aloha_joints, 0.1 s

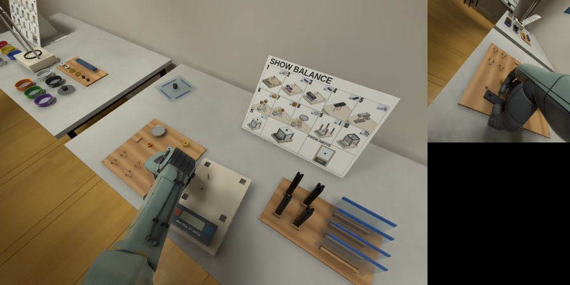R joints -44 18 53 36 -53 -70, 386 451 9, 0 0 -100, -12 99 0, 17, tips 22 31 129, 23 82 130, 8 52 90, -13 49 79. Torso joints 790. Base. Camera 347 68 661, 34 50 -79, 80 -60 -3
[-0.773, 0.322, 0.927, 0.636, -0.932, -1.227, 0.15, 0.022, 0.031, 0.129, 0.023, 0.082, 0.130, 0.008, 0.052, 0.090, -0.013, 0.049, 0.079, 0.790, 0.000, 0.000, 0.000]

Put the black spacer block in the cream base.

[-0.773, 0.326, 0.916, 0.640, -0.926, -1.232, 0.15, 0.022, 0.031, 0.129, 0.023, 0.082, 0.130, 0.008, 0.052, 0.089, -0.013, 0.049, 0.079, 0.790, 0.000, 0.000, 0.000]
